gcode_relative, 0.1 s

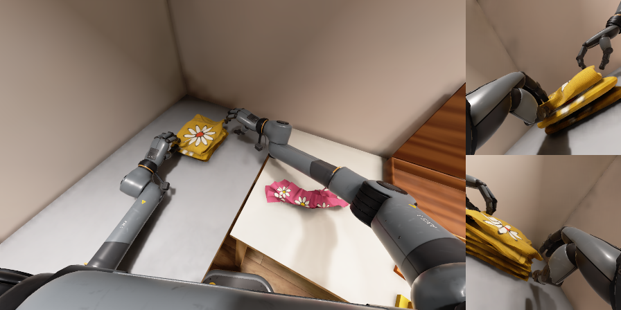R 697 71 859, 36 56 -75, 40 63 66, 41, tips 17 18 124, 26 75 125, 6 76 125, -15 76 121. L 584 290 841, 81 -20 -55, -54 12 -83, 6, tips 17 -38 122, 25 -60 124, 6 -62 124, -14 -58 121. Base. Camera 126 8 1372, 62 7 -78, 11 -99 0

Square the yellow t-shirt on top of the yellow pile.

T1 G91 G1 X-4.0 Y-3.1 Z-0.1 A-1.1 B0.5 C0.1 S43.6
T2 G91 G1 X0.0 Y0.0 Z0.0 A0.0 B0.0 C0.0 S3.6
